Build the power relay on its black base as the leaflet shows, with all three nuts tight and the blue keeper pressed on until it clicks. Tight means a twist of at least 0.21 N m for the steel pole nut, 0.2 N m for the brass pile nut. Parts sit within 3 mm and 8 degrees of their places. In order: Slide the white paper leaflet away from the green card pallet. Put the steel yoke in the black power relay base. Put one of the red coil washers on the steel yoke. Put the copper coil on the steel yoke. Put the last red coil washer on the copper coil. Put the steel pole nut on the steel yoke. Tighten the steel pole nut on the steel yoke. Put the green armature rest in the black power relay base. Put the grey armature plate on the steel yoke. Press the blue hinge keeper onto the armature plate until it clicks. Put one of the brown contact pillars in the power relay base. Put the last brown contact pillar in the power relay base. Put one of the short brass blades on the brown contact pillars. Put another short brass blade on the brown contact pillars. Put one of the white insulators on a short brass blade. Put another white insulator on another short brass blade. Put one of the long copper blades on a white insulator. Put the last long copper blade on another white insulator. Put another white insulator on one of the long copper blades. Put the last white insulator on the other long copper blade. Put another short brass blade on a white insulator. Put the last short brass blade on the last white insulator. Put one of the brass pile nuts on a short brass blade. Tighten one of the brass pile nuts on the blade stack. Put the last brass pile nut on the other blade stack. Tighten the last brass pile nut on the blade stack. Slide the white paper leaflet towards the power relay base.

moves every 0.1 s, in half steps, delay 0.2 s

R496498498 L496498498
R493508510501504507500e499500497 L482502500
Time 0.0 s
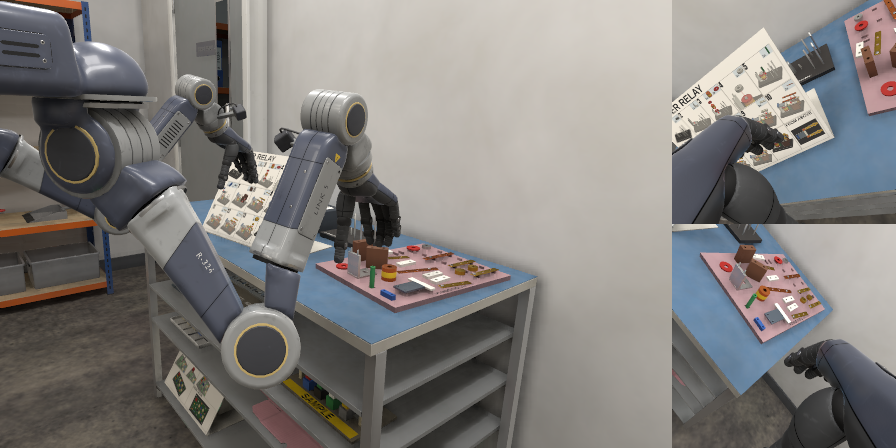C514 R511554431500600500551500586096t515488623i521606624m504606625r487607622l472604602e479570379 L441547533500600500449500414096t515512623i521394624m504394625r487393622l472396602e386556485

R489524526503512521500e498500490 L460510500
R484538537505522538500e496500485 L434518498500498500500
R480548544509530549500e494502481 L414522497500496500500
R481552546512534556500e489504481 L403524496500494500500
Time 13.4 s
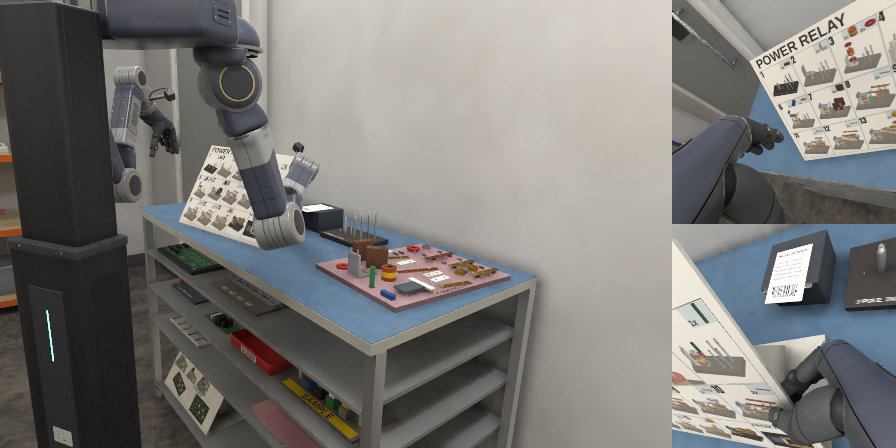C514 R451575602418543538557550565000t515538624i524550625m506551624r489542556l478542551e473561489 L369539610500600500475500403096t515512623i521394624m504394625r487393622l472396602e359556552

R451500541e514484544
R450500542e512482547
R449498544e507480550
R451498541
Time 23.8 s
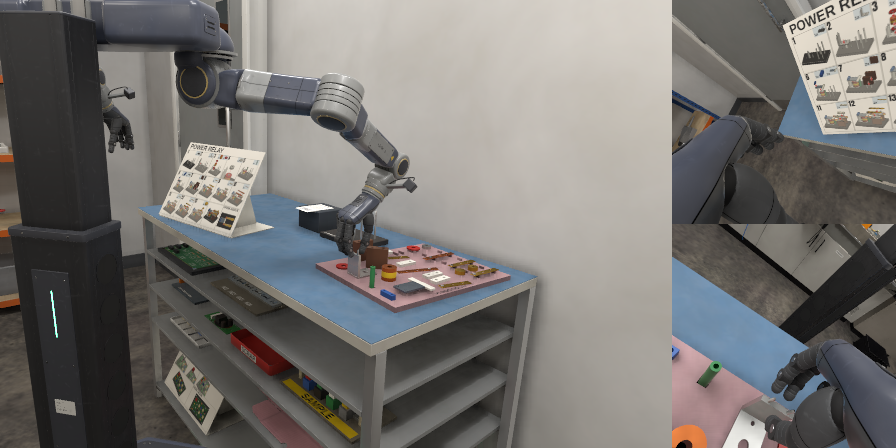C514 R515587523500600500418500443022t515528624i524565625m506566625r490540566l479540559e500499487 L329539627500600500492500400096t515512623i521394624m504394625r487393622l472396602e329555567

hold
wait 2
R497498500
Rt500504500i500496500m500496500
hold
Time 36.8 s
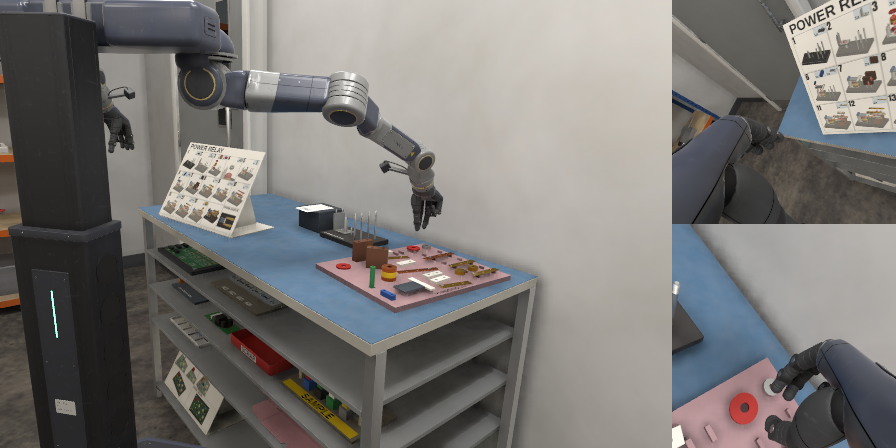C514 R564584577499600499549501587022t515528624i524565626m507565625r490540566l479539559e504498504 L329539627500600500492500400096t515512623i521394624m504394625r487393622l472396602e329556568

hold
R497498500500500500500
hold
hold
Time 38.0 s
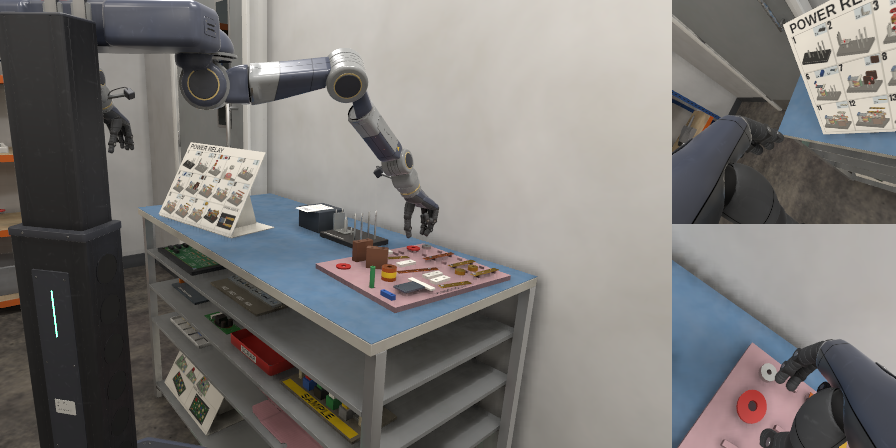C514 R562587577499600498584502554049t515515624i524578626m507578625r490540566l479539559e504483518 L329539627500600500492500400096t515512623i521394624m504394625r487393622l472396602e329556568

R492498500500552500500e496502525
R492498500499558499500e498516518
R490500498499564501500e501536510
R490498498499568501500e501548516
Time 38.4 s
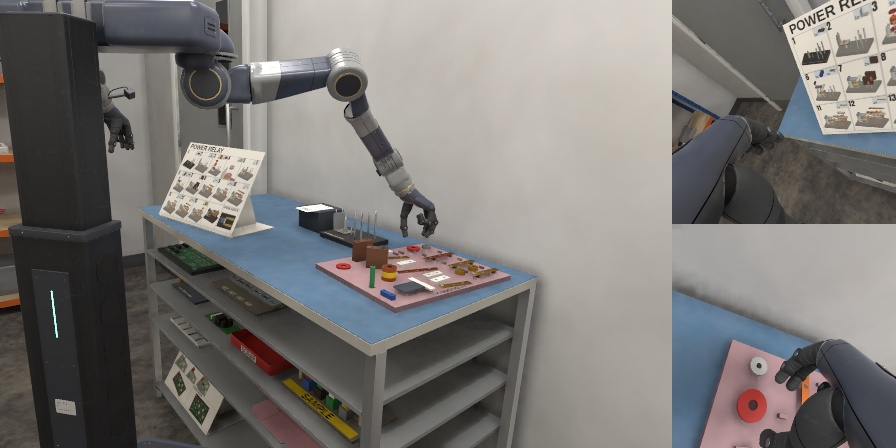C514 R561587577498600497598502518049t515515624i524578626m507578625r490540566l479539559e503484522 L329539627500600500492500400096t515512623i521394624m504394625r487393622l472396602e329556568

R489500497499566501500e496552520
R489500497500544500500e498538515
R494500497500516500500e498518507
hold
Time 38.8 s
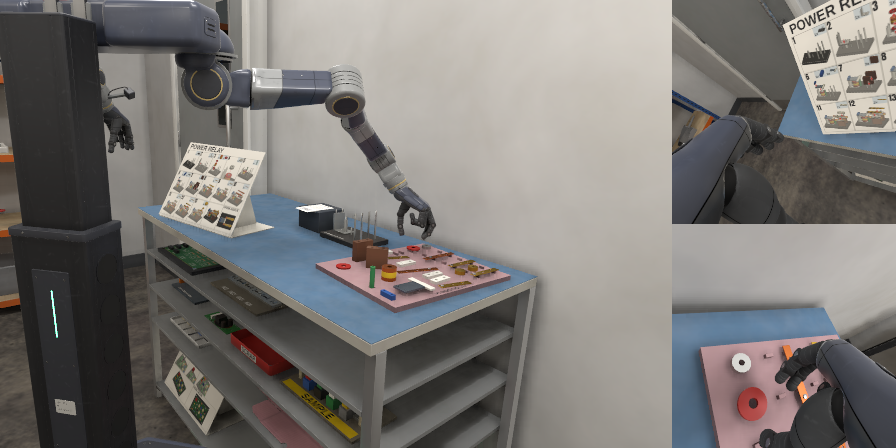C514 R559587577496600499596503473049t515515624i524578626m507578625r490540566l479539559e503493525 L329539627500600500492500400096t515512623i521394624m504394625r487393622l472396602e329556568

hold
R497498497500500500500
hold
R500502503
R504514510501500499500e496528504
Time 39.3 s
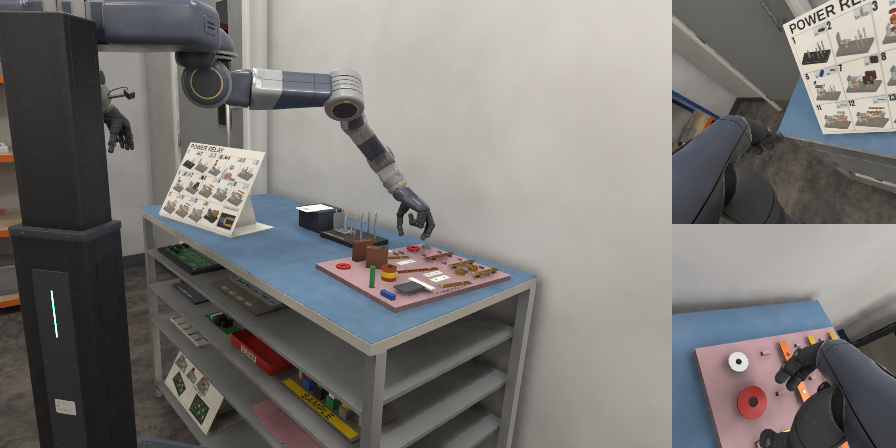C514 R559587576496600499596504473049t515515624i524578626m507578625r490540566l479539559e503493525 L329539627500600500492500400096t515512623i521394624m504394625r487393622l472396602e329556568

R505528512504500499500e495542507
R504538510504500499500
R504536507
R500530503
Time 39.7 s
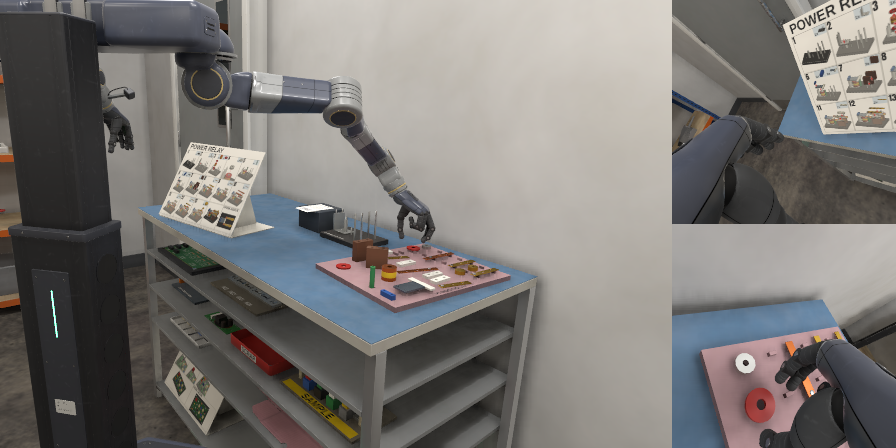C514 R560592579496600500596504473049t515515624i524578626m507578625r490540566l479539559e502500527 L329539627500600500492500400096t515512623i521394624m504394625r487393622l472396602e329556568

R499520499501500499500
Re497516500
R497500497
hold
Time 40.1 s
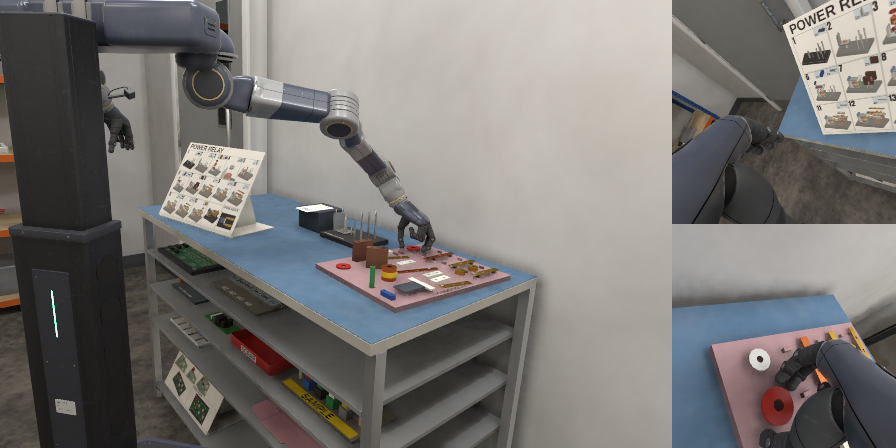C514 R561598580497600501596503473049t515515624i524578626m507578625r490540566l479539559e501505528 L329539627500600500492500400096t515512623i521394624m504394625r487393622l472396602e329556568

Ri499501500
Rt500506500i499494500m500495500
R497500500500498500500
Ri500494500m500495500
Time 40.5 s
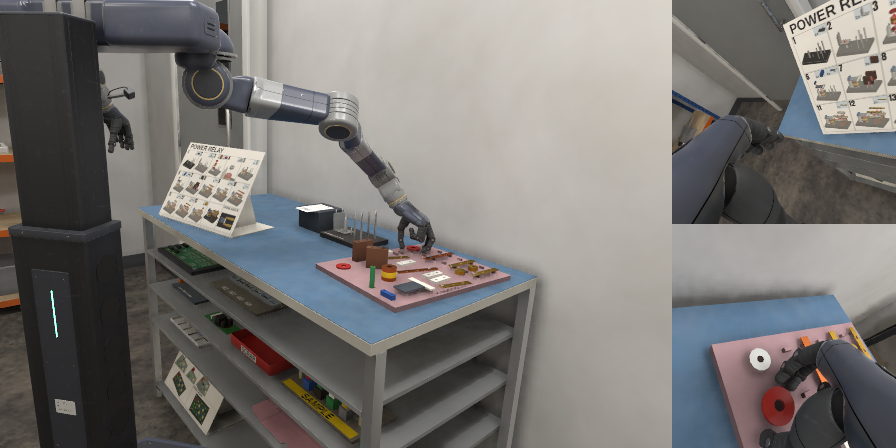C514 R561598580497600501596503473044t515517624i524577626m507576625r490540566l479539559e501505528 L329539627500600500492500400096t515512623i521394624m504394625r487393622l472396602e329556568

R496500498500500500500t500504500i500494500m500495500
Rt500504500i500494500m500495500
Rt500504500i500493500m500495500
Rt500499500i500493500m499500500
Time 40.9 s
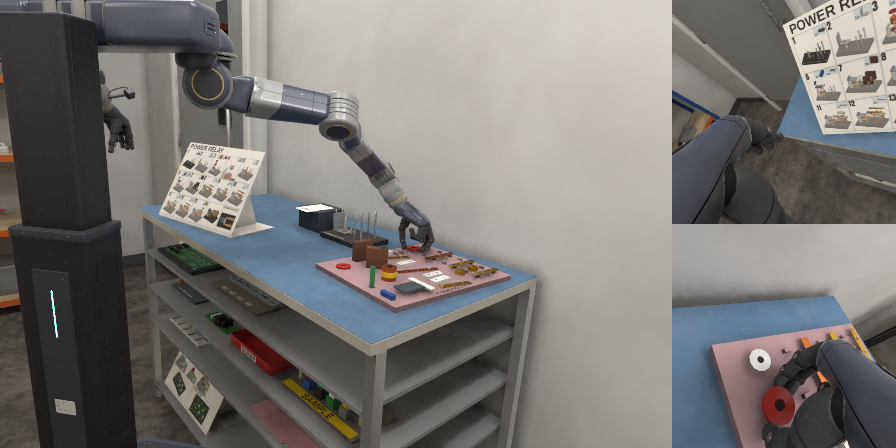C514 R561598580498600501596503473035t515521625i524571626m507571626r490540566l479539559e501505528 L329539627500600500492500400096t515512623i521394624m504394625r487393622l472396602e329556568

R497498500t500504499i500497499m500498499
Rt501509498i499496498m500497498r500501498l500500499
Rt501513497i499497498m500495498r500500497l500500497
Rt501509498m500496499
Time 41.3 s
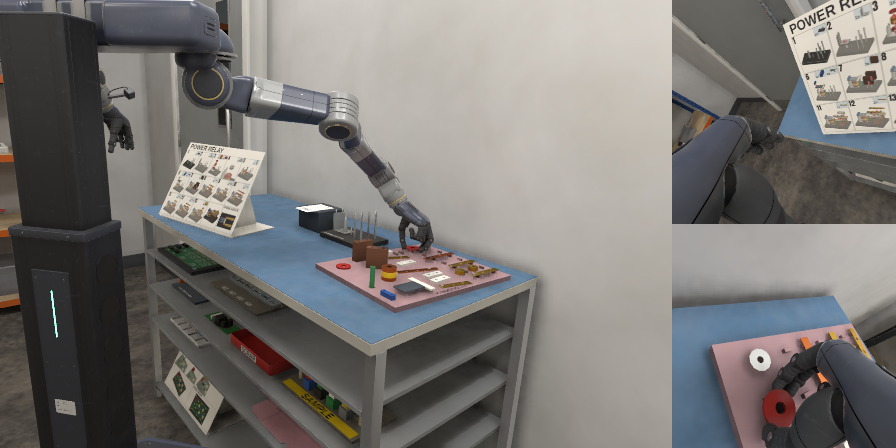C514 R561598580497600501596503474032t515521624i524568625m506570625r490540566l479539559e501505528 L329539627500600500492500400096t515512623i521394624m504394625r487393622l472396602e329556568

R497498497500502500500r500500497
Rt500507499r500500497l501501498
Rl501501498
R497488500500498500500r500500497l501501498
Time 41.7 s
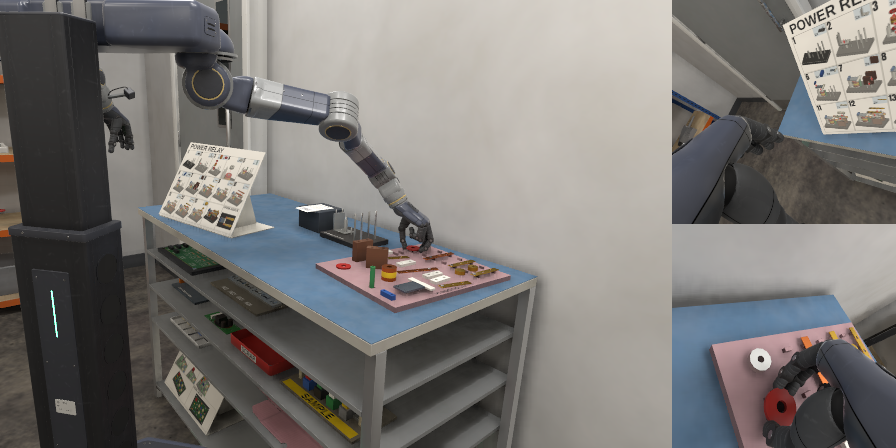C514 R561599580497600501596503473031t515523624i523568625m506570625r491540562l479539556e501506528 L329539627500600500492500400096t515512623i521394624m504394625r487393622l472396602e329556568

R496466498i500497500l500500498
R496444498500494500500r499500497l500500498
R491424502500484500500e513446472
R483412511500476500500e510434466
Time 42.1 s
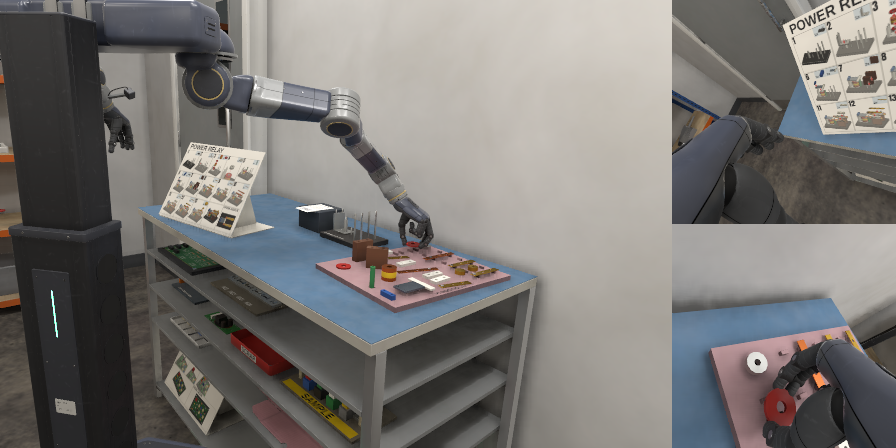C514 R561592580497600501597503475032t515522624i524568625m506570625r491540559l479540553e503501525 L329539627500600500492500400096t515512623i521394624m504394625r487393622l472396602e329556568

R472410517500472500500t501509499i499496499m500495499r500501499l500501499e506434471
R462420527500470500500t501510498
R447436540500468500500t501511498i499495499m499494498l500501499
R436456551500466500500r500501499l500501499
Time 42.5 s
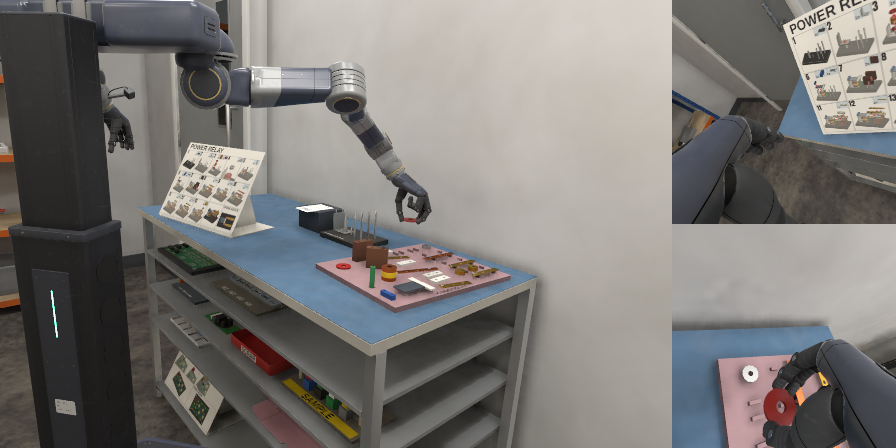C514 R555573584498600500600502496031t515523624i524568625m507570625r490541557l478541552e504487518 L329539627500600500492500400096t515512623i521394624m504394625r487393622l472396602e329556568

R428474555501464499500e497478511
R424490556501464499500m500494498r500501499e496486520
R423496558500464500500e496494525
R421500559500464500500e496500528
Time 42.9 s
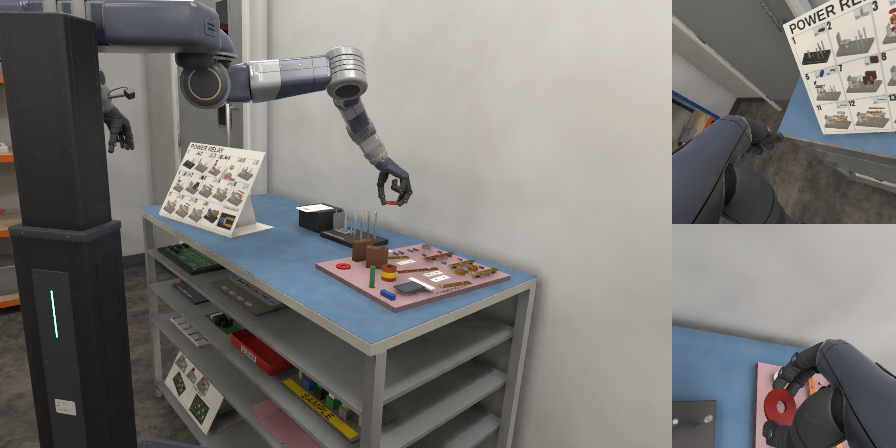C514 R540567596499600500597501523031t515523624i524568625m506570625r490541557l478542551e504481520 L329539627500600500492500400096t515512623i521394624m504394625r487393622l472396602e329556568

R423502558500466497500t500511498r499502499e494502532
R423506558501466499500e494506535
R425516555500468500500e493512539
R431530549500472500500
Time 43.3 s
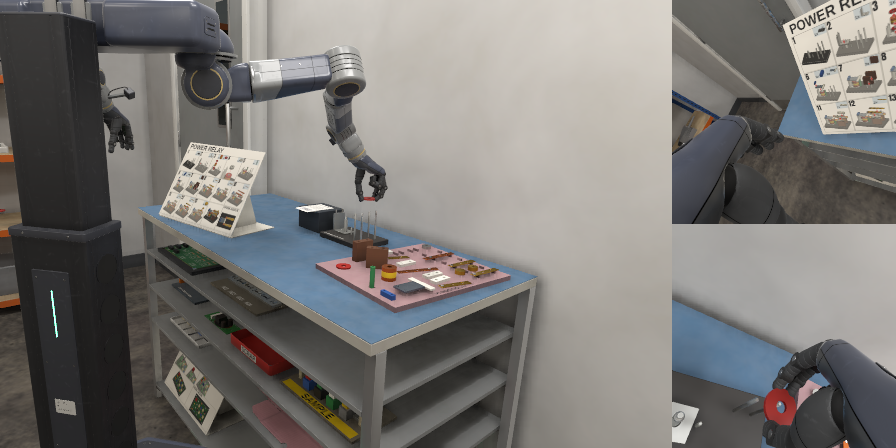C514 R522569612500600499586501551031t515523624i524568625m506570625r490543556l478542551e503481526 L329539627500600500492500400096t515512623i521394624m504394625r487393622l472396602e329556568

R443548539501476499500
R462554527503482500500
R481546512501490501500
R491532502e495520515
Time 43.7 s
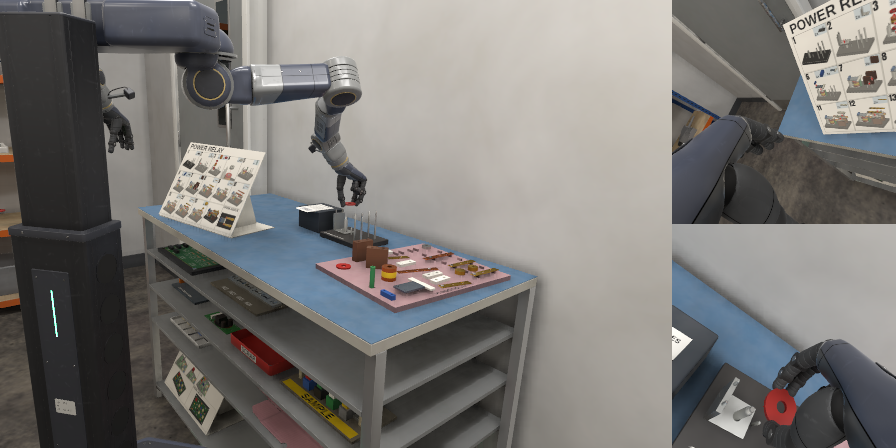C514 R512578620500600500577500563031t515523624i524568625m506570625r489543556l478542551e501489534 L329539627500600500492500400096t515512623i521394624m504394625r487393622l472396602e329556568

R496514498
hold
hold
hold
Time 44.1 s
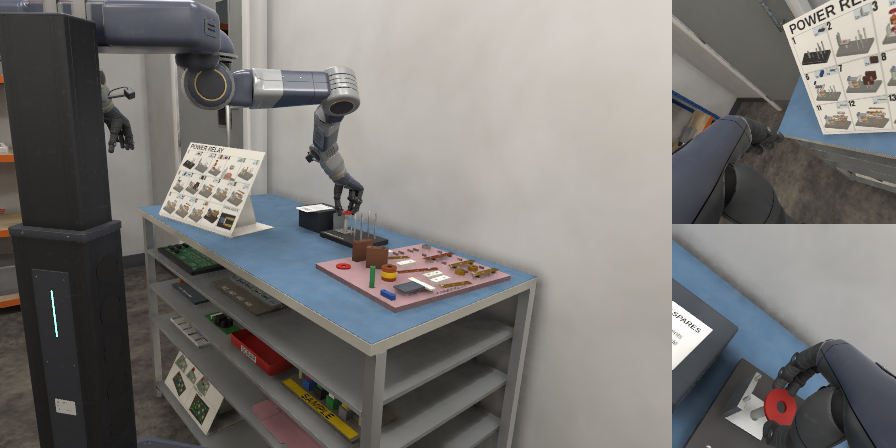C514 R511583620500600500576501565031t515523624i524568625m506570625r489543556l478542551e501491535 L329539627500600500492500400096t515512623i521394624m504394625r487393622l472396602e329556568

R499500499501500499500
R499502499502500496500
R497504497503500494500
R496504498504500496500
R499506499504500496500
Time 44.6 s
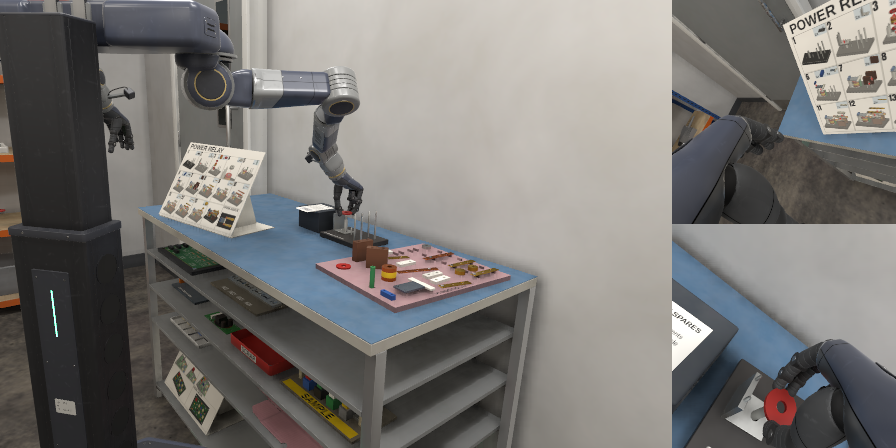C514 R511583620501600501576499565031t515523624i524568625m506570625r489543556l478542551e501492535 L329539627500600500492500400096t515512623i521394624m504394625r487393622l472396602e329556568

R499508499
R499508499
R500508497
R500508497
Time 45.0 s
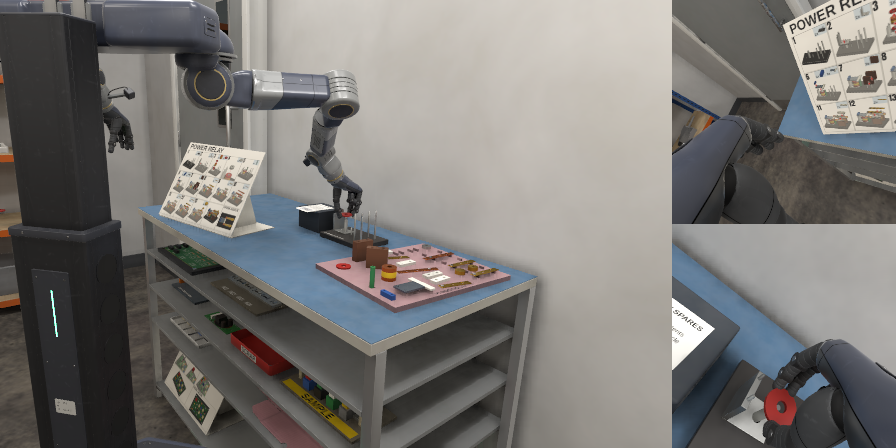C514 R511585620504600503576495564031t515523624i524568625m506570625r489543556l478542551e501494535 L329539627500600500492500400096t515512623i521394624m504394625r487393622l472396602e329556568

R499508499
R499506499
R499506499
R496508498
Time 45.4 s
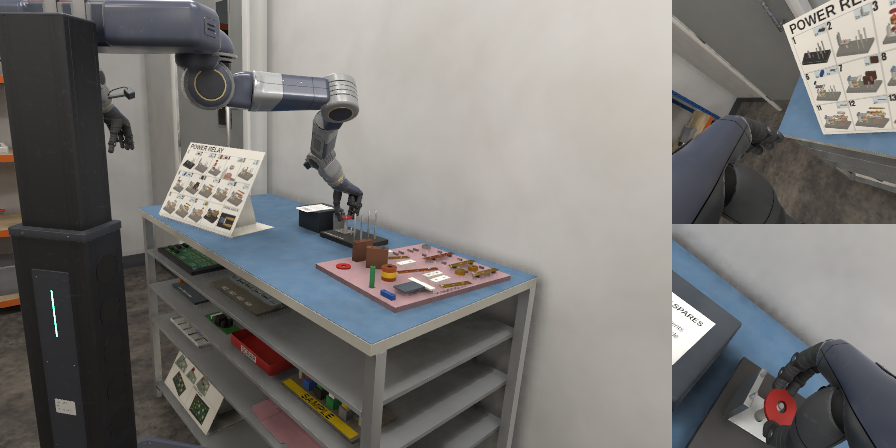C514 R511587620504600503576495565031t515523624i524568625m506570625r489543556l478542551e501496535 L329539627500600500492500400096t515512623i521394624m504394625r487393622l472396602e329556568

R496508498
R499508499
R499508499
R497508500
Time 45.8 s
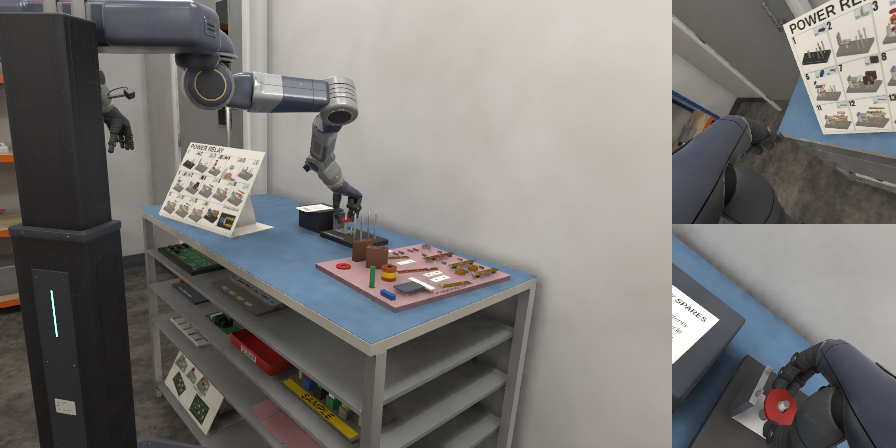C514 R511589620504600503576495564031t515523624i524568625m506570625r489543556l478542551e500497535 L329539627500600500492500400096t515512623i521394624m504394625r487393622l472396602e329556568

R497508500
R499508499e495502513
R499508496e497502508
R499506496
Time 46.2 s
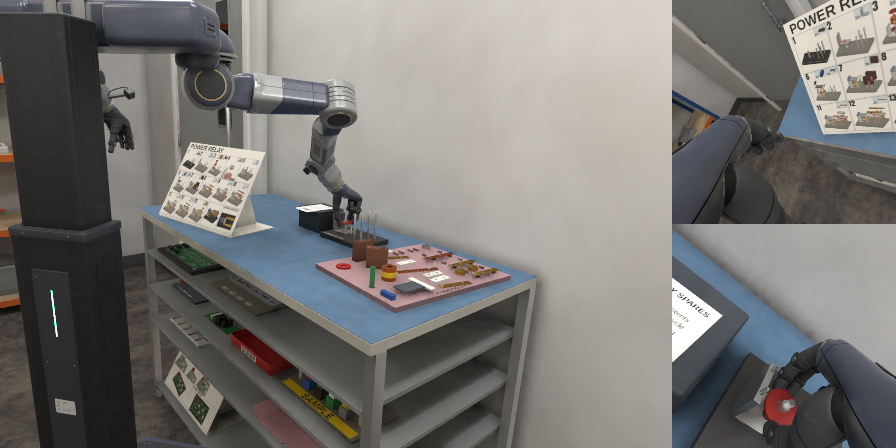C514 R511592621504600503576496565031t515523624i524568625m506570625r489543556l478542551e500498537 L329539627500600500492500400096t515512623i521394624m504394625r487393622l472396602e329556568

R499508496
R499508499t499511498
R497510497
R497510497
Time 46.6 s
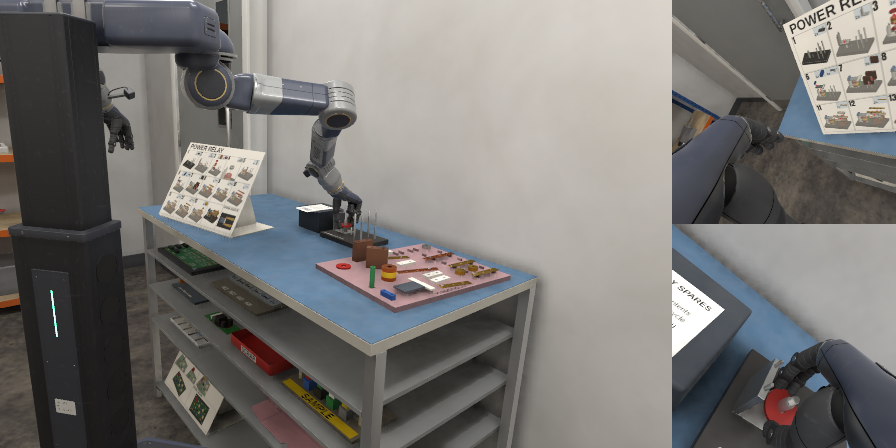C514 R511594620504600503576495565031t515523624i524568626m506570625r489543556l478542551e500500537 L329539627500600500492500400096t515512623i521394624m504394625r487393622l472396602e329556568

R499508499
R499506499
hold
hold
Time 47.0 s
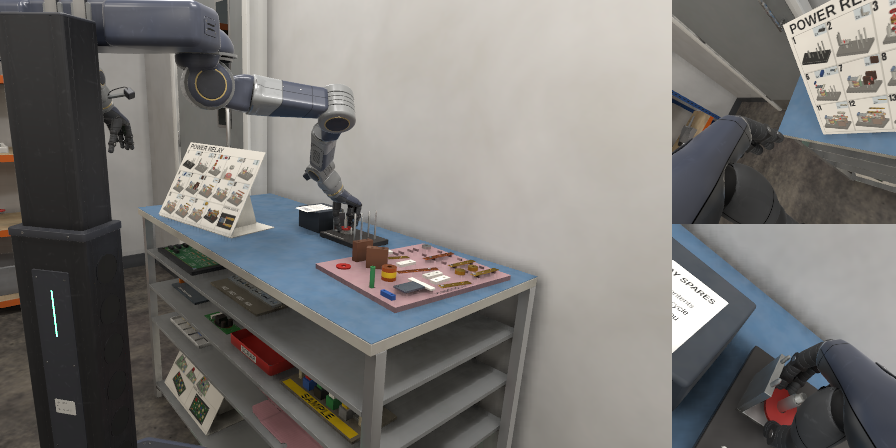C514 R511596620504600503576495564031t514523624i524568626m506570625r489543556l478542551e499502537 L329539627500600500492500400096t515512623i521394624m504394625r487393622l472396602e329556568

hold
R497498497t500507499i500497499m500496499
R497496497t500501500i500499500m500499500
Rt500499500i500501500m500501500
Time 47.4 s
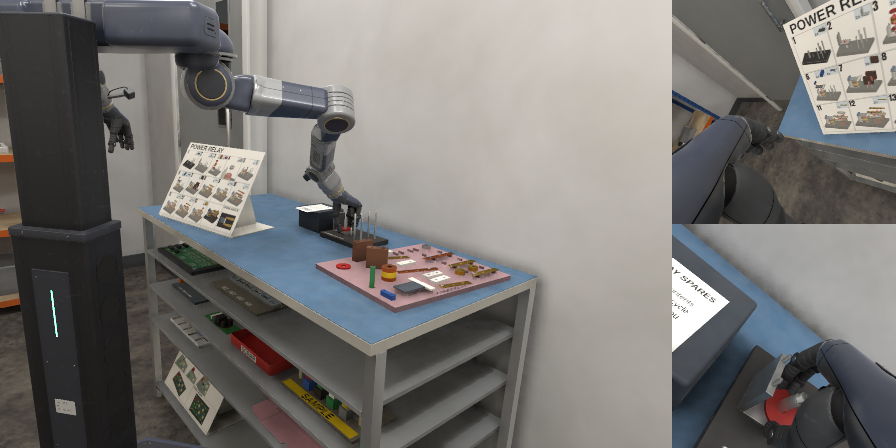C514 R511596620504600503576495565031t514523624i524568625m506570625r489543556l478542551e499502537 L329539627500600500492500400096t515512623i521394624m504394625r487393622l472396602e329556568

Rt500497500i500503500m500502500
Rt500496500i500504500m500504500
Rt500494500i500508500m500506500r500499501l500499501
Rt501494500i500508500m500506500l500500503
